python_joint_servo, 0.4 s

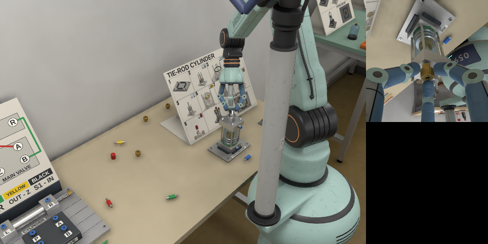R joints 15 23 115 12 65 146, 327 -40 166, -38 28 -88, -92 -24 32, 23, tips 0 -19 146, 16 10 147, -17 12 148. Torso joints 320. Base. Camera -421 741 916, 64 -47 -61, -60 -80 0
arm.servo_j([0.254, 0.393, 2.015, 0.212, 1.138, 2.553])
arm.gripper.move(0.023)
arm.move_thumb(0.000, -0.019, 0.146)
arm.move_index(0.016, 0.010, 0.147)
arm.move_middle(-0.017, 0.012, 0.148)
torso.move(0.320)
base.move(0.000, 0.000, 0.000)

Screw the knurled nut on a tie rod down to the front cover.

arm.servo_j([0.254, 0.393, 2.013, 0.212, 1.144, 1.672])
arm.gripper.move(0.026)
arm.move_index(0.018, 0.011, 0.147)
arm.move_middle(-0.018, 0.013, 0.147)
